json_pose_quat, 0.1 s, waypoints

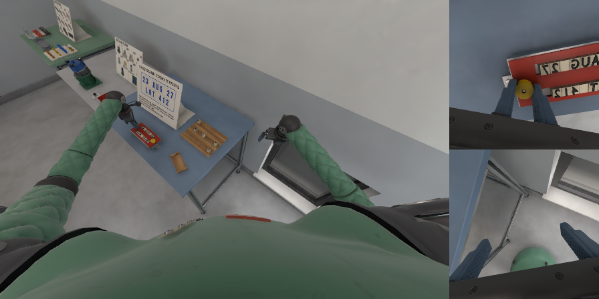R 583 -309 107, 28 8 -96, -18 -98 -13, 110. L 834 504 50, 0 0 -100, -94 -33 0, 25. Base. Camera 130 -6 798, 52 -5 -85, -10 -99 0
{"right": {"position": [0.583, -0.309, 0.107], "rotation": [0.055, -0.984, 0.097, -0.136], "gripper": 0.110}, "left": {"position": [0.834, 0.504, 0.050], "rotation": [0.000, -0.816, 0.578, -0.001], "gripper": 0.025}, "base": [0.000, 0.000, 0.000]}

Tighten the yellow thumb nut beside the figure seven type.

{"right": {"rotation": [0.054, -0.985, 0.094, -0.134]}, "left": {"position": [0.834, 0.505, 0.049], "rotation": [-0.001, -0.554, 0.833, -0.001], "gripper": 0.016}, "base": [0.000, 0.000, -0.001]}
